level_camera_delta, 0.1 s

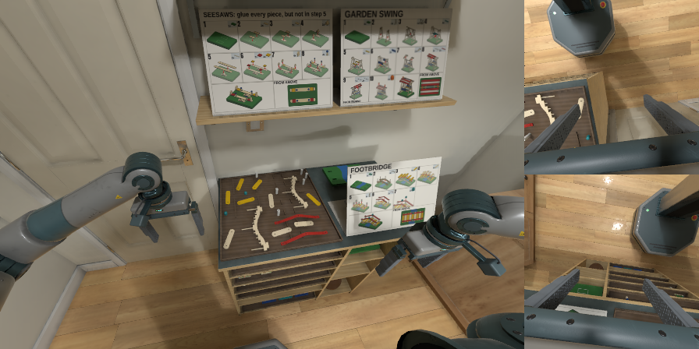R 403 559 222, 0 100 0, -98 0 -17, 128. L -261 533 310, 0 100 0, -98 0 -17, 128. Base. Head -10 42. Camera 735, 0 67 74, 100 0 0

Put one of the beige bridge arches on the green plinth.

R479503513500510500500 L500500500500500500500 B500500500
